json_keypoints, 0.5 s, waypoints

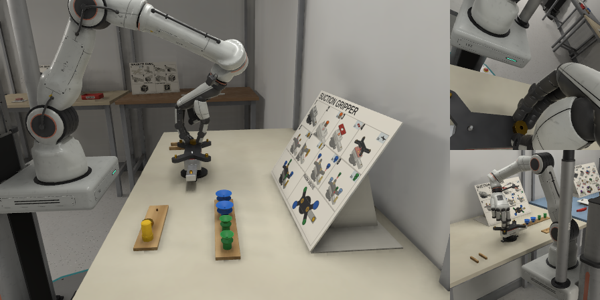R 486 42 959, 0 0 -100, -89 45 0, 17, tips 21 47 176, 34 85 178, 8 85 178, -15 61 79, -31 60 72. Base. Camera 559 -977 1253, 3 95 -31, 100 -4 -2
{"arm": {"points": [486.3, 41.7, 1079.2, 502.3, 33.5, 959.2, 469.2, 50.3, 959.3], "thumb": [21.3, 46.6, 176.3], "index": [34.0, 85.2, 177.7], "middle": [8.5, 84.6, 178.0], "ring": [-14.7, 61.2, 79.4], "little": [-31.3, 59.9, 72.3]}, "base": [0.0, 0.0, 0.000]}

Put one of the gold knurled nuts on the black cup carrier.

{"arm": {"points": [486.1, 42.1, 1079.7, 510.8, 47.9, 959.6, 461.0, 36.7, 959.7], "thumb": [21.3, 39.5, 176.4], "index": [33.6, 93.0, 177.5], "middle": [8.4, 93.9, 177.8], "ring": [-14.7, 60.7, 83.0], "little": [-31.3, 59.4, 75.2]}, "base": [0.1, 0.0, 0.000]}
